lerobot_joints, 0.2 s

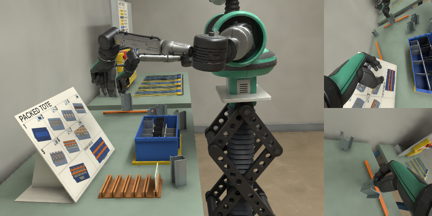R joints 50 49 -52 96 28 -93 83, 544 -326 134, 0 0 -100, 64 -77 0, 0, tips 15 40 124, 23 52 125, 6 52 124, -10 42 56, -22 42 51. L joints 80 71 -71 99 108 -67 -35, 484 265 264, 1 0 -100, -51 86 -1, 24, tips 15 -27 124, 24 -67 125, 6 -66 125, -10 -40 66, -22 -39 59. Torso joints 356. Base. Camera 215 1448 507, 7 -97 -25, -100 -6 -4
{"right_j1.pos": 50.1, "right_j2.pos": 49.3, "right_j3.pos": -51.8, "right_j4.pos": 96.1, "right_j5.pos": 27.5, "right_j6.pos": -93.3, "right_j7.pos": 83.3, "right_grip.pos": 0, "right_thumb_x.pos": 14.9, "right_thumb_y.pos": 40.3, "right_thumb_z.pos": 123.6, "right_index_x.pos": 23.5, "right_index_y.pos": 51.6, "right_index_z.pos": 125.3, "right_middle_x.pos": 6.0, "right_middle_y.pos": 52.2, "right_middle_z.pos": 124.5, "right_ring_x.pos": -10.0, "right_ring_y.pos": 41.9, "right_ring_z.pos": 56.3, "right_little_x.pos": -21.7, "right_little_y.pos": 41.6, "right_little_z.pos": 51.1, "left_j1.pos": 79.6, "left_j2.pos": 70.6, "left_j3.pos": -70.9, "left_j4.pos": 99.0, "left_j5.pos": 107.6, "left_j6.pos": -66.6, "left_j7.pos": -35.0, "left_grip.pos": 25, "left_thumb_x.pos": 15.2, "left_thumb_y.pos": -27.3, "left_thumb_z.pos": 124.1, "left_index_x.pos": 23.9, "left_index_y.pos": -66.6, "left_index_z.pos": 125.2, "left_middle_x.pos": 6.4, "left_middle_y.pos": -66.1, "left_middle_z.pos": 125.3, "left_ring_x.pos": -10.1, "left_ring_y.pos": -40.1, "left_ring_z.pos": 65.6, "left_little_x.pos": -21.8, "left_little_y.pos": -39.5, "left_little_z.pos": 59.5, "t1.pos": 356.2, "forward.pos": 0.0, "left.pos": 0.0, "turn_left.pos": 0.0}

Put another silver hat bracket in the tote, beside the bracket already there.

{"right_j1.pos": 53.4, "right_j2.pos": 50.0, "right_j3.pos": -51.4, "right_j4.pos": 97.8, "right_j5.pos": 30.0, "right_j6.pos": -96.6, "right_j7.pos": 82.1, "right_grip.pos": 0, "right_thumb_x.pos": 21.0, "right_thumb_y.pos": 76.8, "right_thumb_z.pos": 102.3, "right_index_x.pos": 18.2, "right_index_y.pos": 31.2, "right_index_z.pos": 114.8, "right_middle_x.pos": 4.5, "right_middle_y.pos": 35.0, "right_middle_z.pos": 113.7, "right_ring_x.pos": -10.1, "right_ring_y.pos": 42.1, "right_ring_z.pos": 56.1, "right_little_x.pos": -21.4, "right_little_y.pos": 41.6, "right_little_z.pos": 51.0, "left_j1.pos": 79.5, "left_j2.pos": 70.7, "left_j3.pos": -71.0, "left_j4.pos": 99.1, "left_j5.pos": 107.6, "left_j6.pos": -66.4, "left_j7.pos": -35.1, "left_grip.pos": 25, "left_thumb_x.pos": 15.2, "left_thumb_y.pos": -27.0, "left_thumb_z.pos": 124.1, "left_index_x.pos": 23.8, "left_index_y.pos": -66.6, "left_index_z.pos": 125.2, "left_middle_x.pos": 6.3, "left_middle_y.pos": -66.2, "left_middle_z.pos": 125.3, "left_ring_x.pos": -10.1, "left_ring_y.pos": -40.0, "left_ring_z.pos": 64.9, "left_little_x.pos": -20.7, "left_little_y.pos": -38.8, "left_little_z.pos": 59.7, "t1.pos": 357.3, "forward.pos": 0.0, "left.pos": 0.0, "turn_left.pos": 0.0}
